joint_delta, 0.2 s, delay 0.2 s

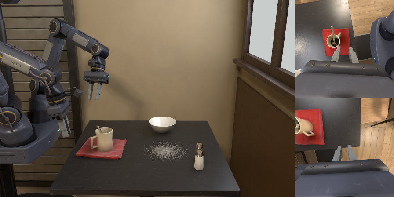R joints -20 -5 -34 116 -24 55 -5, 353 -349 922, 18 0 -98, 0 -100 0, 20. L joints -39 29 -8 90 12 65 102, 403 -65 977, -11 -41 -90, -97 26 0, 26. Torso joints 412. Camera 687 -1366 1365, -2 96 -29, 100 2 -1

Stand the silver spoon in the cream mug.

done
